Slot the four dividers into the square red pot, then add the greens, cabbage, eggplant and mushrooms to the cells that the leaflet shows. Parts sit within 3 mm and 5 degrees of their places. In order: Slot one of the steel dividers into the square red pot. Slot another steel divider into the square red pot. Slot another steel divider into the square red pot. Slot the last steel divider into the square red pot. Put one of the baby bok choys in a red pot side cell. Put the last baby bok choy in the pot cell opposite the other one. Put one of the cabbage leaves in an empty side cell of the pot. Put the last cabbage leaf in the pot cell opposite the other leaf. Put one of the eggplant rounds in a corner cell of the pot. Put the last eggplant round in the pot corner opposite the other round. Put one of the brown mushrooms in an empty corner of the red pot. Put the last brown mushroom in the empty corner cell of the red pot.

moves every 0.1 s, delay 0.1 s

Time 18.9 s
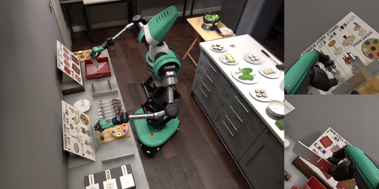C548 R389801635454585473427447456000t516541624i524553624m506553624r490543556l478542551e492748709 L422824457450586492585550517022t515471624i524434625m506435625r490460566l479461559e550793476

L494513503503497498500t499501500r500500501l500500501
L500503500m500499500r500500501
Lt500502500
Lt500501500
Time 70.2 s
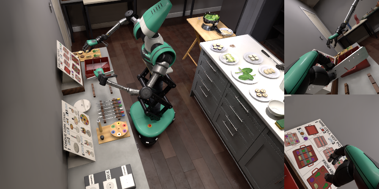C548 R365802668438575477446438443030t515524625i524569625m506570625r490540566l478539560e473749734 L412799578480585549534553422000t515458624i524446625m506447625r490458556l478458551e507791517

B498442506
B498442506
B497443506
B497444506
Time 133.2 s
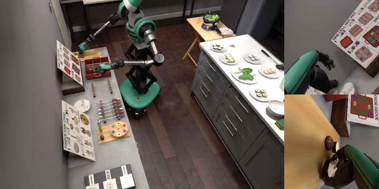C548 R328853732438575524463500407027t515517624i515575625m506544572r490540564l479539558e419793804 L406802583440574471578563499031t515476624i523430625m506430625r490460566l478462559e537786611

R500490500m500500497r500500497l501501498
R501485500m500500497l500500498e496490506
R502471497499500498500m500500497r500500497l500500498e493485509
R504457493498501497500m500500497r500500497l500501498e492483509
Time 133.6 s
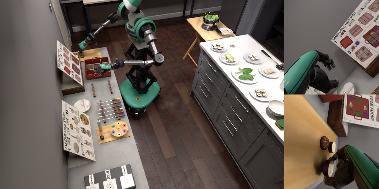C548 R328848732439575524463500407026t515517624i515574625m506544569r490540561l479539555e418791805 L406802583440574471578563499031t515476624i523430625m506430625r490460566l478462559e537786611

R508455487497501496500
R511461482497501495500m500500497r499501498l500501499
R515473474495502491500
R519484465492503487500
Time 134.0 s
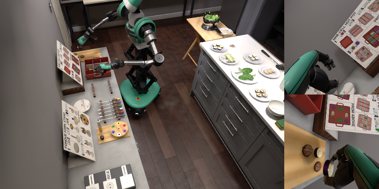C548 R332830725444580521462498408026t515518624i515574625m506544565r490541558l479540553e415785807 L406802584440574471578563499031t515476624i523430625m506430625r490460566l478462559e537786611

R523492458491504486500
R526497454491504486500m500501500r500501499l500501499
R527499453491503486500
R527499453491503486500
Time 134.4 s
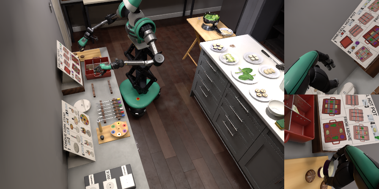C548 R343828706463592512456494410027t515518624i515574625m506544564r490542558l478541552e411789798 L406802583440574471578563499031t515476624i523430625m506430625r490460566l478462559e537786611

R527500454491504486500
R527501454490504486500
R527501454490503486500
R525500457491503487500
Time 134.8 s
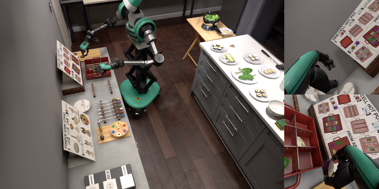C548 R355829685484599500450492414027t515518624i515574625m506545565r490542557l478541552e410795784 L406802583440574471578563499031t515476624i523430625m506430625r490460566l478462559e537786611

R516499474495502492500
R505499491
R500500500
hold
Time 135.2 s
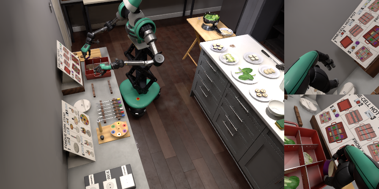C548 R361829675494600494447492416027t515518624i515574625m506545565r490542557l478541552e410798775 L406802583440574471578563499031t515476624i523430625m506430625r490460566l478462559e537786611

hold
hold
R501512500
R501524500
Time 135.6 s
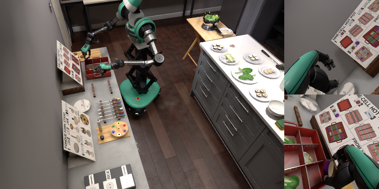C548 R361829675493600494447491416027t515518624i515574625m506545565r490542557l478541552e411798775 L406802583440574471578563499031t515476624i523430625m506430625r490460566l478462559e537786611

R501529501
R501528501
R501526501
R502524500
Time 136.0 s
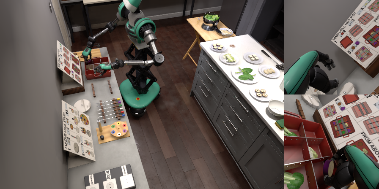C548 R361842676494600494447491415027t515518624i515574625m506545565r490542557l478541552e413801775 L406802584440574471578563499031t515476624i523430625m506430625r490460566l478462559e537786611

R501520500
R500515500t500505500i500494499
R500509500t500502500i500498500
Rt500499500i500501500
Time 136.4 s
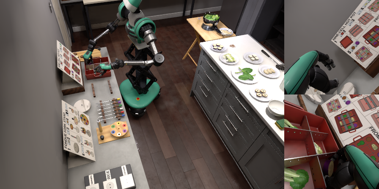C548 R362850676494600494447491416027t515517624i515574625m506545565r490542557l478541552e416803775 L406802583440574471578563499031t515476624i523430625m506430625r490460566l478462559e537786611

Rt500499500i500502500
Rt500498500i500502500
Rt500498500i500502500
Rt500497500i500502500
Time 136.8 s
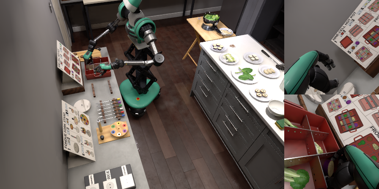C548 R362850675493600494447491416030t515516624i515577626m506545565r490542557l478541552e416803774 L406802583440574471578563499031t515476624i523430625m506430625r490460566l478462559e537786611

hold
Rt500497500
Rt500497500
hold
R500499501t501496500
Rt501496499
R500498501
R501494501
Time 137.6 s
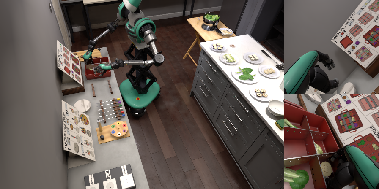C548 R361850675493600494447491416032t515515624i515578626m506545565r490542557l478541552e416803774 L406802583440574471578563499031t515476624i523430625m506430625r490460566l478462559e537786611

R501478501t500495500e493493504
R500463502
R498461505501500502500
R496469509502499504500t500501501i500503500m500499504r500500502l501498502
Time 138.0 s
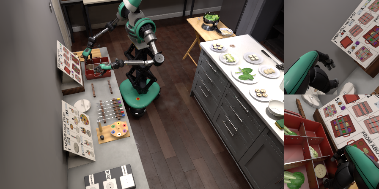C548 R361839676493600494447491416036t515510624i515578626m506545565r490542557l478541552e413800776 L406802584440574471578563499031t515476624i523430625m506430625r490460566l478462559e537786611

R491482517505497508500t500502501m500500506r500497504l500499503
R487494524508495513500t500501501i500503500m500500506r500499506l501497504
R485501528510494515500m500500505r500500504l500499505
R484503530510494515500t500499500i500502500m500499504r500501503
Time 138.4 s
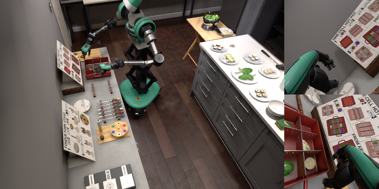C548 R357833685478598502453491412036t515511625i515581626m506544571r490540562l479539556e411797781 L406802583440574471578563499031t515476624i523430625m506430625r490460566l478462559e537786611

R484503530509495516500r500500502l500501503
R483504530509495516500t500498500i500503500r500500502l501500502
R481506528509494515500i500502500r500500502
R476507525509495515500
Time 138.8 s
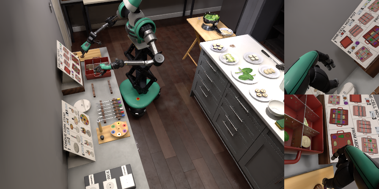C548 R348834698455589513462494408038t515510625i515584626m506543574r490541565l479539559e412794791 L406802583439574471578563499031t515476624i523430625m506430625r490460566l478462559e537786611

R468509522508496513500
R461512518506497510500
R455514515505497508500
R456515512504497508500
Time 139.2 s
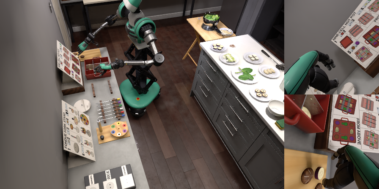C548 R333838708440577519468499405039t515509625i515584626m506543574r490541566l479539560e411792794 L406802584440574471578563499031t515476624i523430625m506430625r490460566l478462559e537786611

R472509507502498505500
R491503503
hold
hold
